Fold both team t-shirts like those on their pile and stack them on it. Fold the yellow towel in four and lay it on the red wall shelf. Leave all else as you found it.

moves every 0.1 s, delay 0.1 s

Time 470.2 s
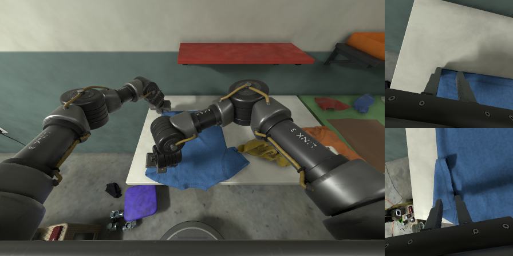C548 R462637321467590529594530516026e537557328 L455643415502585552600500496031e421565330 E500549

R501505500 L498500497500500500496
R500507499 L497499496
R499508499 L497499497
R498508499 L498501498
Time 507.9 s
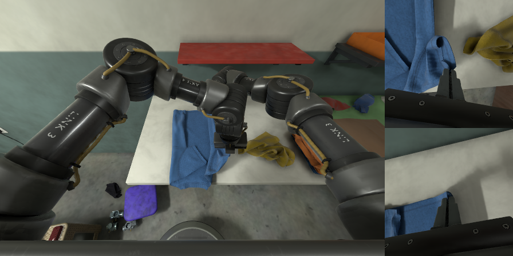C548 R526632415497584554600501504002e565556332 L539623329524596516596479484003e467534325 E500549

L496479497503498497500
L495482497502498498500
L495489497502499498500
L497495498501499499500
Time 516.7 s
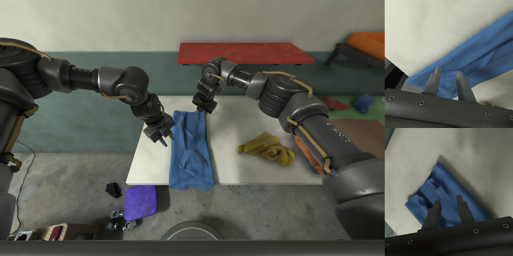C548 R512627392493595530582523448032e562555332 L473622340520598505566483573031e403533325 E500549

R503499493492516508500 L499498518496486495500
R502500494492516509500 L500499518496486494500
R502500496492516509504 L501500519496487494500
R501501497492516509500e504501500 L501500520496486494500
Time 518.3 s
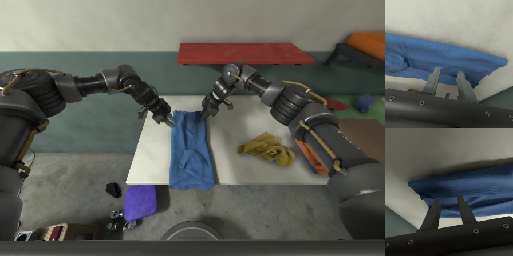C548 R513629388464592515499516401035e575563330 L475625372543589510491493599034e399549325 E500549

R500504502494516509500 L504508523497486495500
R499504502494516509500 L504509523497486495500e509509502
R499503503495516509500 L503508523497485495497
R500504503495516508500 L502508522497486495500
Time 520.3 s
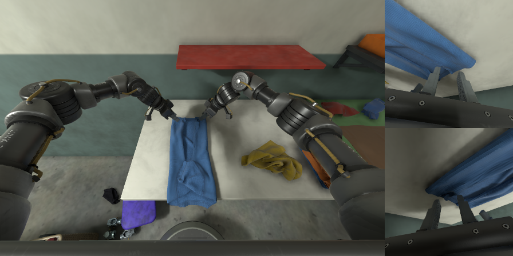C548 R512633388451585519457495410035e583573322 L478633386549585520456504590035e404557322 E500549

hold
hold
hold
hold
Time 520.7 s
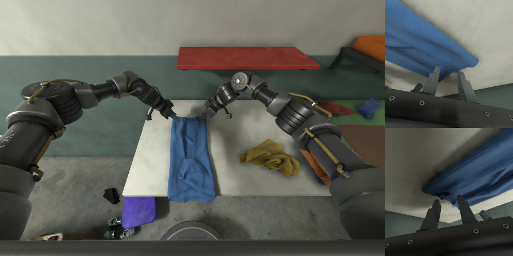C547 R512631391451585520457497410035e582573329 L478631389549585521456503590035e405558329 E500549

hold
hold
hold
R500504505 L500504505
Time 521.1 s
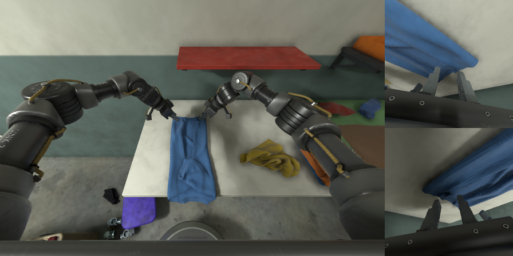C547 R512631391451585520457497410035e582573328 L478631389549585521456503590035e405558328 E500549

R500506508 L500507510
R499507511 L500508514
R498507513 L500509517
R498508517 L500510519
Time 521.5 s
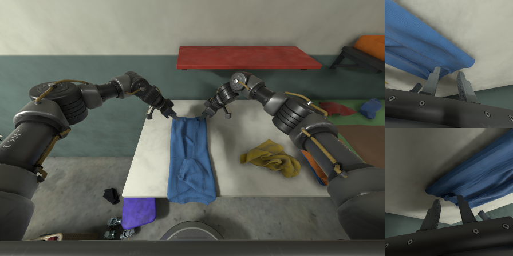C548 R512634393451585520457496410035e579572328 L478634392549585521456504590035e408558328 E500549

R498508519 L501510520
R498506516 L501507517
R499503512 L500505512
L499502506
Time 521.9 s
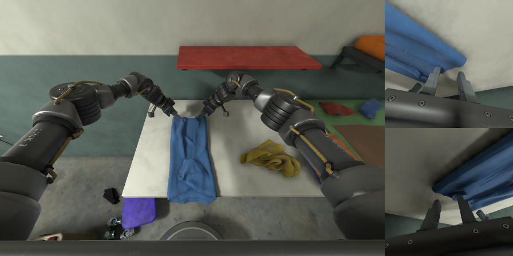C548 R511637399450585520458496410035e569569330 L478637399549585521456504590035e417560330 E500549

hold
L500499501
hold
hold
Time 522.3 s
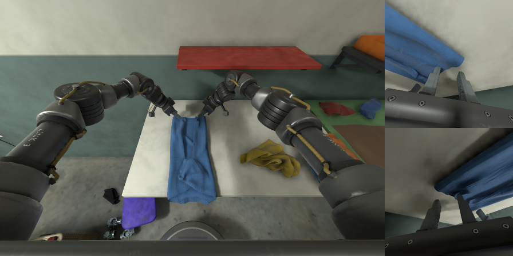C548 R511637401451585520457496410035e566568330 L478638400549585521456504590035e419561330 E500549

R500500500
R500501500
R500503500 L500502499
R501505500 L500504499
R501507500 L500507500
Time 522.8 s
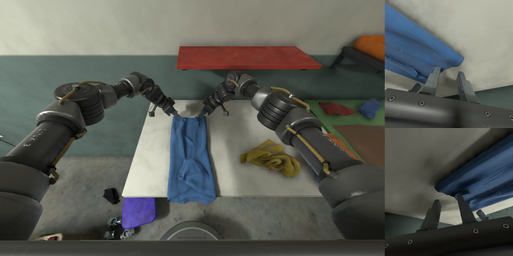C548 R511637401451585520457496410035e566568330 L478638400549585521456503590035e419561330 E500549

R502509501 L499509500
R501511500 L500510500
R501511500 L499510500
R500509500 L500508501
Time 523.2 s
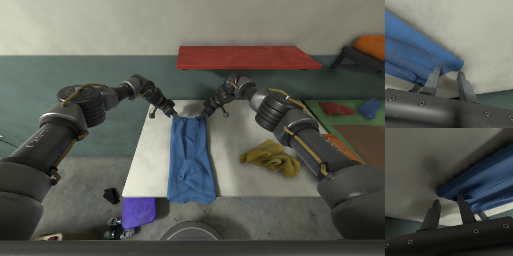C548 R512641401451585520457496410035e564569330 L477641400549585521456503590035e420563330 E500549

R501506500500500500495 L500506500500500500495
R500503499 L501503499
R499501498500500500490 L500501498500500500492
R498500497 L501500497
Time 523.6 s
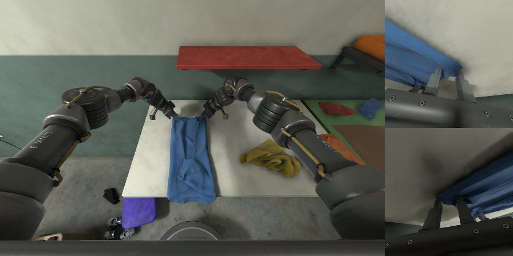C548 R512643401451585520458496410030e563571330 L478643400549585521456504590030e421565330 E500549

R498500497500500500494 L501500497500500500494
R499500497 L502500497
R499501497500500500494 L502500497500500500494
R498501497 L503500497
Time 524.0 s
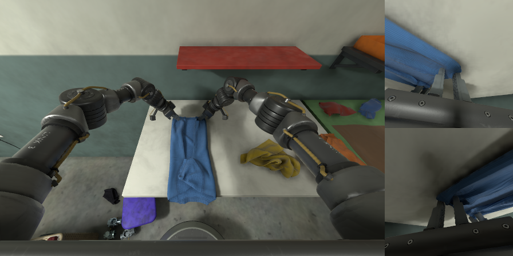C548 R511643400451585520457496410018e565572329 L478643399549585521456504590018e420565330 E500549

R498501497500500500496 L503500496500500500496
R498501496 L503500496
R499501496500500500495 L502500496500500500495
R499501497
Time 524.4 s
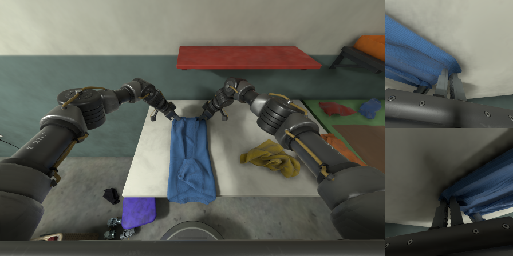C548 R511643399451585520457496410007e567573329 L479643398549585521456503590007e419565330 E500549

R499501497 L501500497
hold
hold
hold
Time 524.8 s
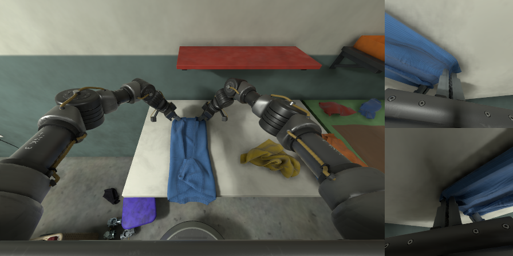C548 R510643398451585520457497410003e569574329 L480643397549585521456504590003e418565329 E500549

R499495498502499501500 L500494498502500499500
R499488495505499501500 L500487495505501499500
R500479490507499502500 L500479491507501499500
R500473486508498502500 L502474486508502498500
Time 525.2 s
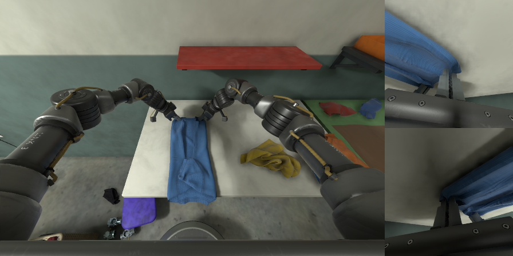C548 R510642397450584522458499409003e573575328 L480641396550584523456501590003e414564328 E500549

R502471483508497503500 L502472483508503497500e467488492
R501472481508496503500 L500472482508504497500
R501474481507495503500 L500473483507505497500
R500475481507495503500 L500473483507505497500
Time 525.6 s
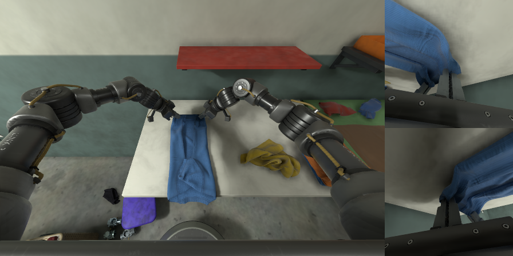C548 R510633392447580528460506408003e588578325 L480632391552580529459494591003e402560326 E500549

R501474481506495503500 L501472482506505498500
R502474481505495503500 L500473480506505498500
R503473481504494502500 L500473480505506498500
R503474480504494502500 L499474481504506498500
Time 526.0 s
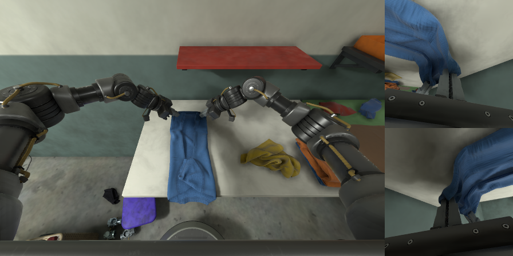C548 R511621383442575532466514407003e597578322 L480620383557575533465486592003e392556322 E500549

R501474480504493502500 L501473481503506498500
R500476482503494502500e514489497 L502475480503506498500
R500479486502495501500e510490498 L501479483502505498500
R500485489502496501500e507492499 L500485488502504499500
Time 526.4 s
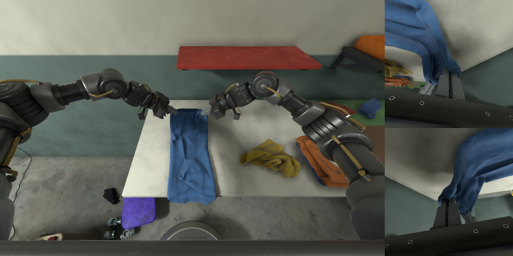C548 R511611376437571531473518405003e603575320 L480610376562572533471482594003e386553319 E500549

R500492494e504497499 L500493494
Re501499500
hold
hold
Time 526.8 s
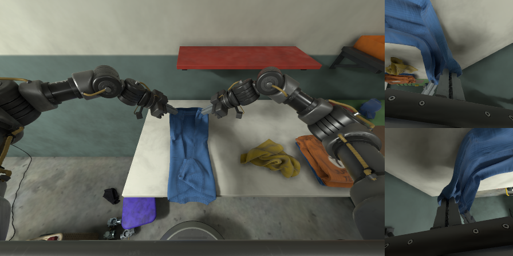C548 R512607373436570530477520405003e605573319 L480606373564570532474481595003e384551318 E500549

hold
hold
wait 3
B494500500
B482500500
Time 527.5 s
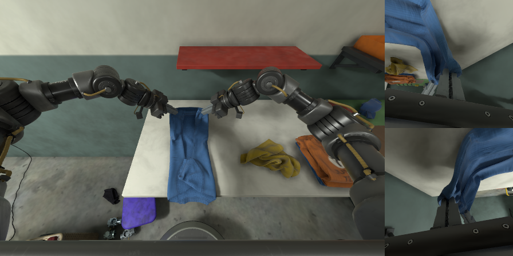C548 R512607373436570530477519405003e605574319 L480606373563571532474481595003e384551318 E500549

R500499498 L500498498 B468500500
B457500499
B447500499
B439500499
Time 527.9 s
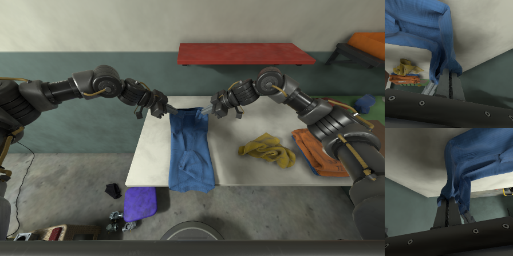C548 R511607373436570530477519405003e605574322 L480606372564571531475481595003e384551320 E500549

B434500500
B432500500
B434500499
B438500499
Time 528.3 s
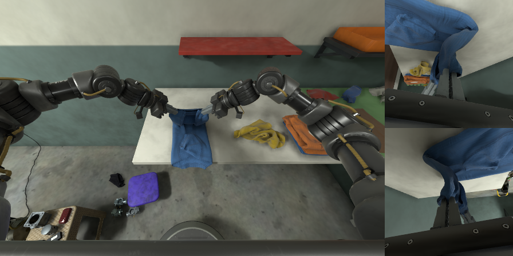C548 R512607373436570530477520405003e605574323 L480606372564571532474481595003e384551321 E500549

B445500499
B455500500
B467500500
B481500500
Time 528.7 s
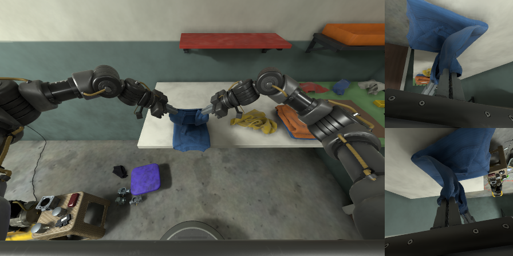C547 R512607373436570531476520405003e605574322 L480606373563570532474480595003e384551320 E500549

hold
hold
hold
hold
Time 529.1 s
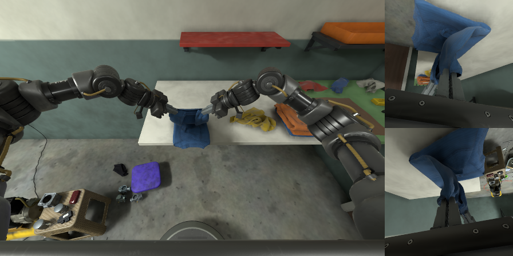C548 R512607373436570530476520405003e605574319 L480606373563570532474481595003e384551318 E500549

hold
hold
hold
hold
